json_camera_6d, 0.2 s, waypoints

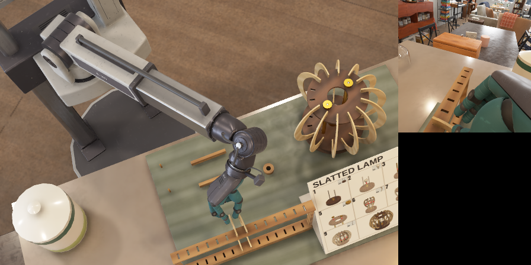R 83 223 1555, 29 75 59, -93 36 -1, 10, tips 15 35 122, 24 60 122, 7 60 123, -8 31 78, -18 32 70. Base. Camera 2714, -14 -38 -91
{"arm": {"position": [0.083, 0.223, 1.555], "rotation": [0.223, 0.548, -0.806, -0.932, 0.363, -0.011], "gripper": 0.010, "thumb": [0.015, 0.035, 0.122], "index": [0.024, 0.060, 0.122], "middle": [0.007, 0.060, 0.123], "ring": [-0.008, 0.031, 0.078], "little": [-0.018, 0.032, 0.070]}, "base": [0.000, 0.000, 0.000]}

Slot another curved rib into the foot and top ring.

{"arm": {"position": [0.087, 0.236, 1.564], "rotation": [0.214, 0.545, -0.811, -0.936, 0.351, -0.012], "gripper": 0.010, "thumb": [0.015, 0.035, 0.122], "index": [0.024, 0.060, 0.122], "middle": [0.007, 0.060, 0.123], "ring": [-0.008, 0.031, 0.078], "little": [-0.018, 0.033, 0.070]}, "base": [0.000, 0.000, 0.000]}
